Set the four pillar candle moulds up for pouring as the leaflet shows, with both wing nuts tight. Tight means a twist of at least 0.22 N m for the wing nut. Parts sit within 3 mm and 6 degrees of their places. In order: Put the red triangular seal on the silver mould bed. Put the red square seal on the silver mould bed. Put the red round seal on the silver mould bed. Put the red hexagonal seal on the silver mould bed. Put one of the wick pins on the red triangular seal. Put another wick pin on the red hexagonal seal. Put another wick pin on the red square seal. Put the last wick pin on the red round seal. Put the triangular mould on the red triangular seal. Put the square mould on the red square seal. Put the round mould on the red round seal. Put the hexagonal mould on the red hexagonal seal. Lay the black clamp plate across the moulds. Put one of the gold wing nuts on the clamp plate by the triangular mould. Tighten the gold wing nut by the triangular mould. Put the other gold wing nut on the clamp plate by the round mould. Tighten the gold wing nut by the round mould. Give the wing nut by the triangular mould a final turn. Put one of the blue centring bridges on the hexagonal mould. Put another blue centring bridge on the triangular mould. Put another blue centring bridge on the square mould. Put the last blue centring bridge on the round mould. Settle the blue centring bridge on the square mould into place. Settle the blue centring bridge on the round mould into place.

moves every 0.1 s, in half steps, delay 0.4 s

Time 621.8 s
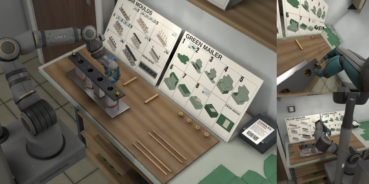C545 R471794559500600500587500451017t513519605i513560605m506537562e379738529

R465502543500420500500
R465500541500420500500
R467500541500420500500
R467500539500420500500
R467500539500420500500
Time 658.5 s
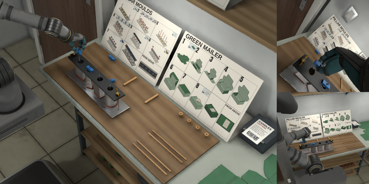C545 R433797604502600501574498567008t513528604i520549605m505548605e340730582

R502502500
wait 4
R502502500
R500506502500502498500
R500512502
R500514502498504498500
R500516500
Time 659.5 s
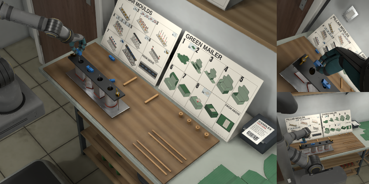C545 R433797604502600501574498567008t513528604i520549605m505548605e340730583

R502516500
R502514498
R502514498
R500514498
R502514500t499507498i499496499
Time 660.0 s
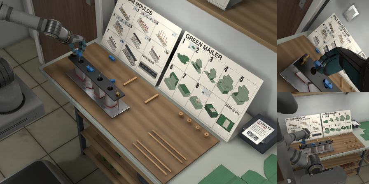C545 R433800604503600500575497566008t513528604i520549605m505548605e339730583

R502512498500500498500
R504512499
R505514497
R507514497
R507514495
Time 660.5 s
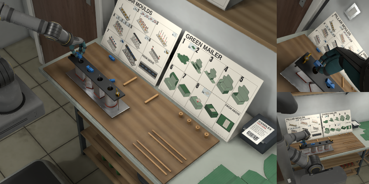C545 R433802604504600500575497566008t512528604i520549605m505548606e340730583

R507512493
R507512493e511502508
R507512493
R507514495
R505514497
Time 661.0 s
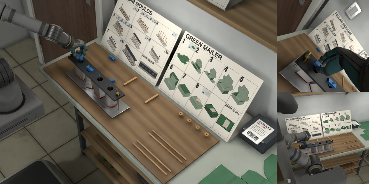C545 R434805604504600500575497566008t512528604i520548605m505548606e342729583

R505514497t501507498
R502512498
R502510500
R502506500
R502504498
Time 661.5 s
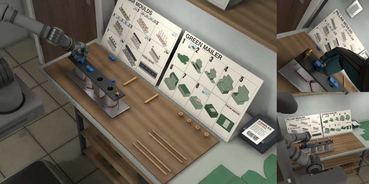C545 R435808603504600500575497566008t512528604i520548605m505548606e344729585

hold
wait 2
Rt500504499i499498499m500498499
Rt499500500i500499500m500499500
Rt500499500i500501500m500501500
Rt500498500i500502500m500502500
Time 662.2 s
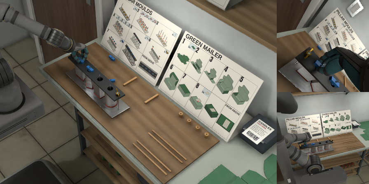C545 R435809603504600500575497566009t513528604i520549605m505549606e345729585

Rt500497500i500502500m500503500
Rt500496500i500503500m500503500
Rt500491501i500507500m500508500
Rt500492501
Rt500496501
Rt500499500m500501499
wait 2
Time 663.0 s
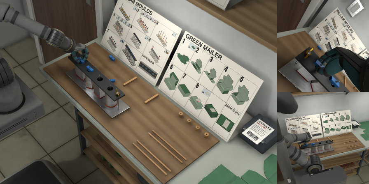C545 R435809603504600500575497566020t513523604i520555605m505555606e345729585

R502502500
R502500500
R502496500
R502490500
R502482500
R502474500
R506464503
R513450510
R530444527500502502500e507506509
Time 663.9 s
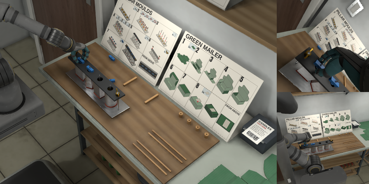C545 R435808603504600500575497566025t513520604i520558605m505558605e344729584

R550444551e529510523
R570468568499504504500e555516537
R582506580499504504500e577524549
R584546581501506504500e586538555
R582578580502506502500
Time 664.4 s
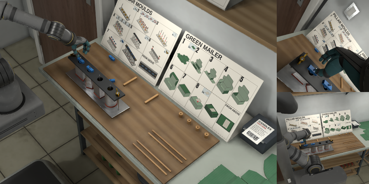C545 R438799606504600500576497565025t513520604i520558605m505558605e344730585

R577596575502506502500
R573606573
R571606571502504502500
R566602566504504503500
R560590556
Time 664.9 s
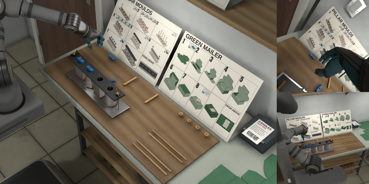C545 R453806622501600499578500563025t513520604i520558605m505558605e360737595

R547574546502504500500
R533554532
R519532519
hold
hold
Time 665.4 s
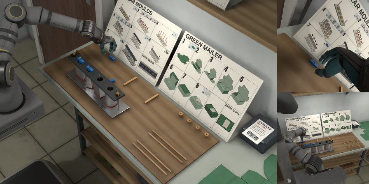C545 R466825634499600499579501561025t513520604i520558605m505558605e374752602

hold
hold
R502506498502498500500
R502514498
R502522498
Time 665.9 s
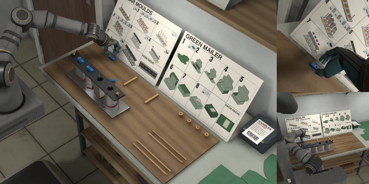C545 R468829637500600500580500560025t513520604i520558605m505558605e377755603

R500526498
R500524500
R500518498
R500512498
hold
hold
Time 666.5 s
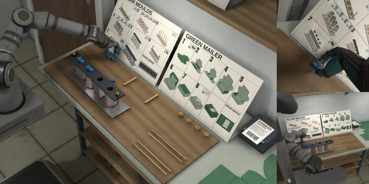C545 R468832637500600500579500561025t513520604i520558605m505558605e378757603

hold
hold
R502500500t500505500i500495500m500496500
hold
Rt500505500i500494500m500496500
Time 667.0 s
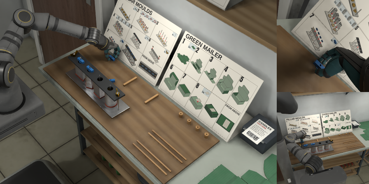C545 R468834637500600500579500561025t513520604i520558605m505558605e378758603

Rt500504500i500494500m500496500
Rt500504500i500494500m500496500
Rt500504500i500494500m500496500
Rt500505500i500494499m500496500
Rt500499500i500499499m500495500
R500500498t501505499i499497499m500499500
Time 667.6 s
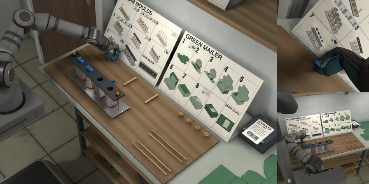C545 R468834637500600500579500561013t513526604i520550606m505552605e378758603

Rt501509497i499496499m500499499
R500498498i499496499
R500496500t501509497i499494498m500497498
R500490500t501508498
R500484498
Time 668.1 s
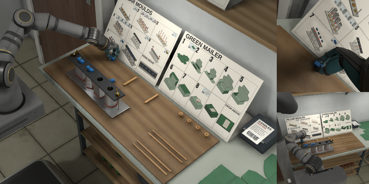C545 R468834637500600500579500561009t513526605i520548606m505549606e378758603

R500478498
R502474498
R502472498
R502472498
R500476500
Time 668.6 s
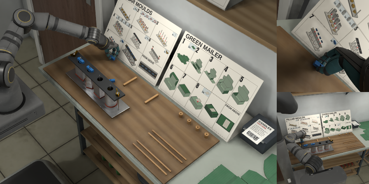C545 R468833637500600500579500561008t512528605i521547606m506550605e378757603

hold
hold
hold
hold
R499486480
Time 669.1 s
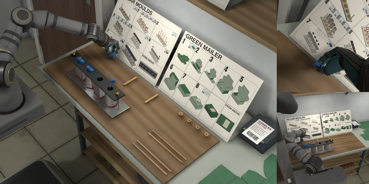C545 R468828637500600500579500561008t512528605i521547606m506550605e377755603

R496472461
R491452434502502500500
R488438413502504500500
R485426396t503509498
R484420386502506502500
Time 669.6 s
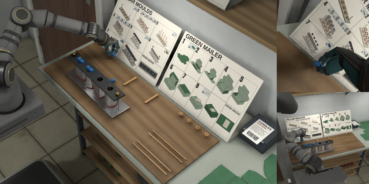C545 R468826635500600500579500561008t512528605i521547606m506550605e376753602

R483418382502506502500
R483416380502508502500
R483416380
R484416378502506502500e479446458
R482420375502506502500e482452461
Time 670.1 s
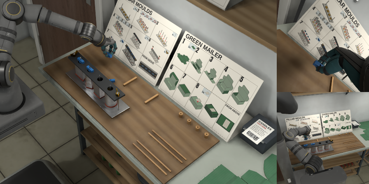C545 R465812616500600502581499558008t513528605i521547606m506550605e372740597

R482430373502508502500
R482460377
R484490386500506502500
R487514405500504502500
R492522428
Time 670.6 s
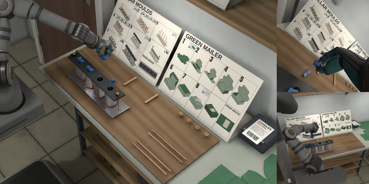C545 R462796592500600504584498555008t513528605i521547606m506549605e368729588

R495518455
hold
hold
hold
hold
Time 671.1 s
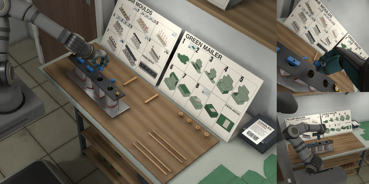C545 R459797574499600504585499553008t513528605i521547606m506549605e370724583

hold
R500504500
R500508500498500502500
R500514500496498501500
R502514500e505508509
R502516502
R502516502t501509497
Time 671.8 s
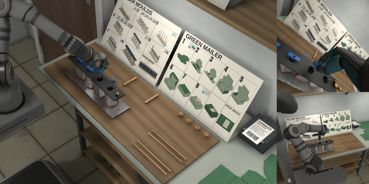C545 R459797573499600504585499552008t513528605i521547606m506549605e370724582

R500514500
R500514500
R502512500
R502512500
R502514498
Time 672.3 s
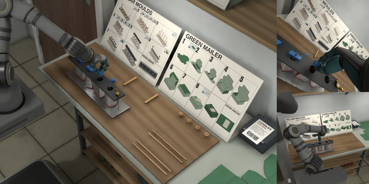C545 R459800574498600502585500553008t513528605i521547606m506549605e372725583

R500514500
R500516500
R502514500
R502516498
R502516498
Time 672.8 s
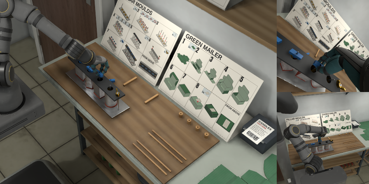C545 R459803574498600502585500553008t513528605i521547606m506549605e373725583

R500516500
R500516500
R500514500
R502514498
R502512500
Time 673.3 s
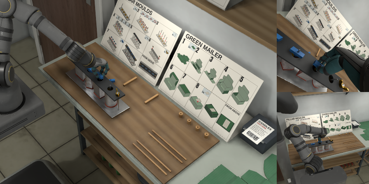C545 R459806574498600502585500553008t513528605i521547606m506549605e374726583

hold
R500506500
hold
hold
hold
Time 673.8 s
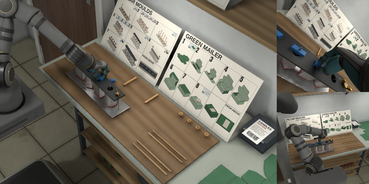C545 R459809574498600502585500553008t513528605i521547606m506549605e375726584

Rt501505499i499497499m500498500
Rt500501500i500499500m500499500
Rt500499500i500501500m500501500
Rt500498500i500502500m500502500
Rt500497500i500503500m500503500
Rt500496500i500504500m500503500
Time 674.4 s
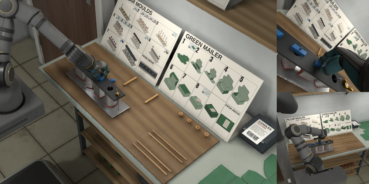C545 R459809574498600502585500553008t513528605i521547606m506550605e375726584

Rt500490500i500512500m500508500
Rt500489500i500513499
Ri499512500
Rt500498500i499504500m500502500
R502500498t500502500i499501500
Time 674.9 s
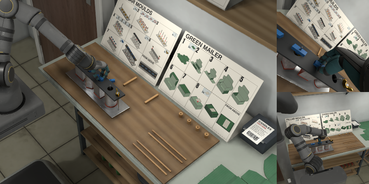C545 R459809574498600502585500553010t513528604i521549605m506552605e375726584

Rt501512498i500496499m499496499
R502496498t502521494i499491498m499491497
R502490500t503529489i499486497m499486495
R502482500t499493502i500501501m500503501
R500474500t499492503m500503502
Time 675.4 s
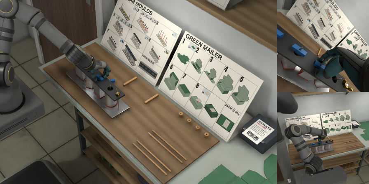C545 R459809574498600502585500553027t513520604i520560605m506559605e375726584

R500464500
R500450500t500493501m500502501e478496500
R500434500t500494501
R502418500
R502410500
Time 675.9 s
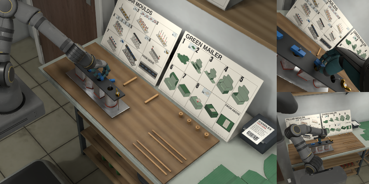C545 R459806574498600502585500553017t513527603i520557605m505556604e374725583

R502416500e476498500
R500434498e483502503
R500460500e491502505
Re496500501
hold
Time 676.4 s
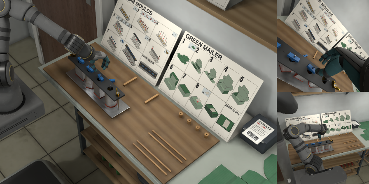C545 R459792574499600502585500553024t513521604i520558605m505557605e368724583

hold
hold
hold
R502494502500498498500
R502478512503494496500
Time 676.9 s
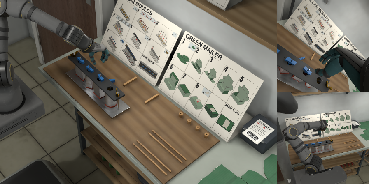C545 R459786574498600502585500553024t513521604i520558605m505557605e367724583

R501454529507484493500e485484479
R498424546512476490500e476472462
R493396558517466485500e471462443
R488372563521458481500e468454424
R482356558524452480500e475450405
R482348546528448480500e488450387
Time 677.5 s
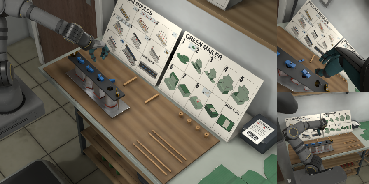C545 R459780577501600505581496559024t513521604i520558605m505557605e365722581

R485352528529448483500e507456373
R494370509529448484500e530464367
R508402491526450490500e558476370
R526444478521450497500
R544490477515454505500e612506399
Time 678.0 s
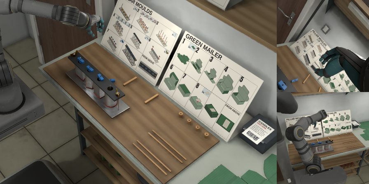C545 R456752589511597522557476578024t513521604i520558605m505557605e361713563

R560536481506456511500e630524424
R566580495497458516500e641538454
R565620511487460520500e644552487
R557646526478460521500e637562517
R542658537470462519500e623568539
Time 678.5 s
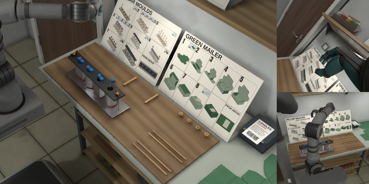C545 R460741586503593538529463588024t513521604i520558605m505557605e376711540

R527660543465462517500e604570556
R513650543463464514500e585568563
R504634539466468513500e565562563
R496610534470472509500e547554558
R494584525475478506500e533542548
